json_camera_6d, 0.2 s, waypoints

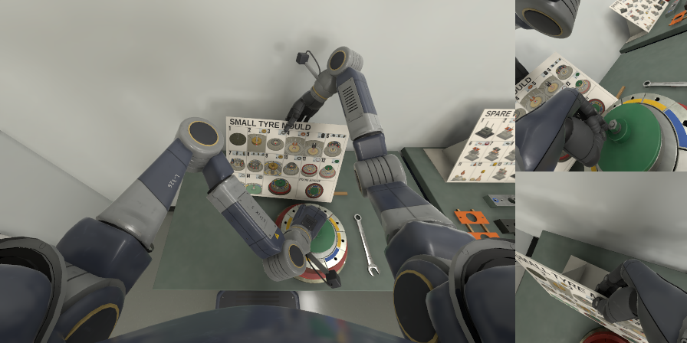R 99 -147 620, -52 83 21, -7 -28 96, 0, tips 15 40 124, 21 52 125, 4 52 125, -12 50 121, -27 49 108. L 175 166 574, 20 32 92, -59 80 -15, 0, tips 21 -44 81, 17 -48 125, 6 -44 74, -10 -40 66, -22 -39 60. Base. Head 0 56. Camera 706, 0 -56 -83
{"right": {"position": [0.099, -0.147, 0.620], "rotation": [-0.851, -0.484, -0.203, -0.069, -0.280, 0.957], "gripper": 0.000, "thumb": [0.015, 0.040, 0.124], "index": [0.021, 0.052, 0.125], "middle": [0.004, 0.052, 0.125], "ring": [-0.012, 0.050, 0.121], "little": [-0.027, 0.049, 0.108]}, "left": {"position": [0.175, 0.166, 0.574], "rotation": [0.784, 0.512, -0.350, -0.586, 0.796, -0.148], "gripper": 0.000, "thumb": [0.021, -0.044, 0.081], "index": [0.017, -0.048, 0.125], "middle": [0.006, -0.044, 0.074], "ring": [-0.010, -0.040, 0.066], "little": [-0.022, -0.039, 0.060]}, "base": [0.000, 0.000, 0.000], "head": [0.002, 0.972]}

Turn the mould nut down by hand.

{"right": {"position": [0.099, -0.148, 0.619], "rotation": [-0.851, -0.485, -0.200, -0.069, -0.276, 0.959], "gripper": 0.000, "thumb": [0.020, 0.081, 0.097], "index": [0.019, 0.028, 0.112], "middle": [0.004, 0.044, 0.122], "ring": [-0.011, 0.044, 0.118], "little": [-0.026, 0.049, 0.108]}, "left": {"position": [0.187, 0.188, 0.559], "rotation": [0.785, 0.510, -0.352, -0.586, 0.796, -0.152], "gripper": 0.000, "thumb": [0.021, -0.044, 0.081], "index": [0.017, -0.049, 0.125], "middle": [0.006, -0.043, 0.075], "ring": [-0.010, -0.040, 0.067], "little": [-0.022, -0.039, 0.060]}, "base": [0.000, 0.000, 0.000], "head": [0.001, 0.972]}
